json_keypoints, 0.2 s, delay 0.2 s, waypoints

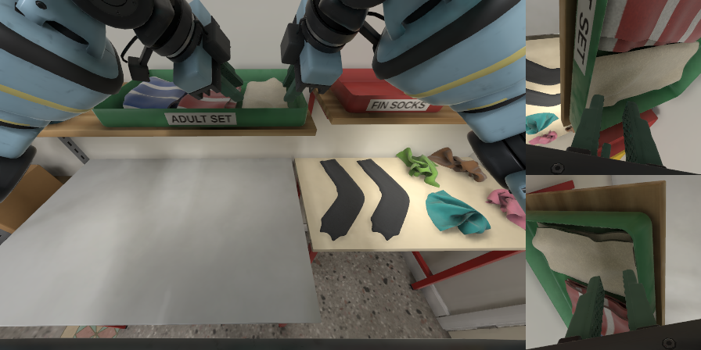R 560 -52 1171, 58 22 -79, -80 -5 -60, 21. L 560 53 1172, 56 -44 -71, 80 5 60, 21. Base. Head 0 46. Camera 199 0 1299, 70 0 -72, 0 -100 0
{"right": {"points": [491.1, -78.4, 1265.5, 576.5, -51.5, 1183.1, 543.9, -53.5, 1158.7]}, "left": {"points": [493.5, 105.8, 1256.5, 576.5, 54.0, 1184.1, 543.8, 52.0, 1159.6]}, "base": [0.0, 0.0, 0.000], "head": [0.002, 0.799]}

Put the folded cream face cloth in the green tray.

{"right": {"points": [465.7, -103.4, 1305.2, 553.1, -76.4, 1224.4, 517.4, -78.6, 1197.4]}, "left": {"points": [468.2, 130.8, 1291.2, 553.0, 79.0, 1220.3, 517.2, 76.9, 1193.3]}, "base": [0.0, 0.2, 0.000], "head": [0.002, 0.813]}
